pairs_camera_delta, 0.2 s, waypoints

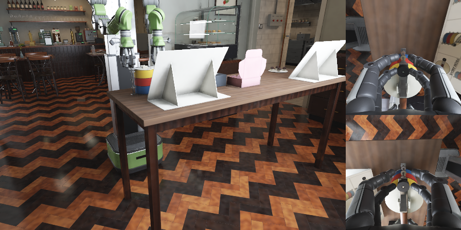R -253 -284 1266, 2 94 34, -50 -28 82, 34, tips 18 -25 147, 18 25 147, -18 25 147, -18 -26 147. L -88 -320 1357, 2 94 34, 51 29 -81, 17, tips 18 17 147, 18 -17 146, -18 -19 147, -18 19 147. Base. Camera 1160, -2 -94 -34

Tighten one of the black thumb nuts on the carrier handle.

R: position x=-1 y=+1 z=+0 rotation rx=+0.1 ry=+0.9 rz=+0.3 grip=-9 thumb thumb_x=+0 thumb_y=+5 thumb_z=+0 index index_x=+0 index_y=-5 index_z=+0 middle middle_x=+0 middle_y=-5 middle_z=+0 ring ring_x=+0 ring_y=+4 ring_z=+0 | L: position x=+0 y=+1 z=-1 rotation rx=+0.6 ry=+1.4 rz=+0.4 grip=+1 thumb thumb_x=+0 thumb_y=+0 thumb_z=+0 index index_x=+0 index_y=+0 index_z=+0 middle middle_x=+0 middle_y=+16 middle_z=-5 ring ring_x=+0 ring_y=-17 ring_z=-5 | base forward=+0 left=+0 turn_left=+0.0
